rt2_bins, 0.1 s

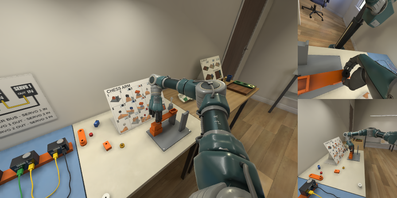R 444 -460 906, 0 -1 -100, -68 73 0, 22, tips 15 28 124, 24 66 125, 6 66 125, -10 40 63, -21 39 56. Base. Head -44 33. Camera 118 -67 1370, 60 -58 -54, -70 -72 0

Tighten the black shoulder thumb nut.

0 129 128 128 129 128 88 235 128 128 128 128 128 128 128 128 128 128 128 128 128 129 127 128 128 128 128 128
